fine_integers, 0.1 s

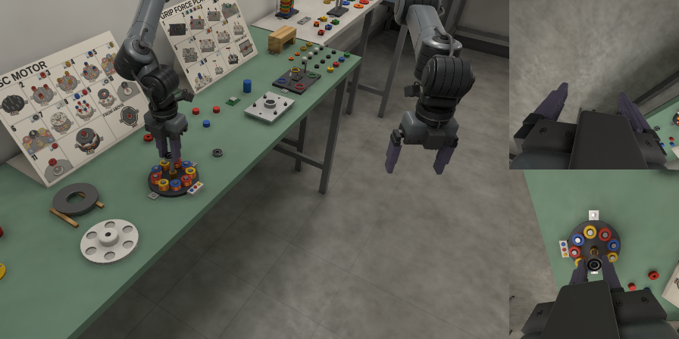R 384 -390 98, 0 0 -100, -39 -92 0, 29. L 570 169 228, 0 0 -100, 0 -100 0, 94. Base. Camera 1244 -185 788, -76 2 -65, 0 100 3
38352,-39027,9773,-30767,6268,10,2905,56990,16881,22789,-31414,-2,-1,9400,0,0,0

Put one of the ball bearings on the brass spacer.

38314,-39035,9635,-30753,6285,-4,2515,56960,16864,22786,-31416,-2,1,9400,-16,-7,-2
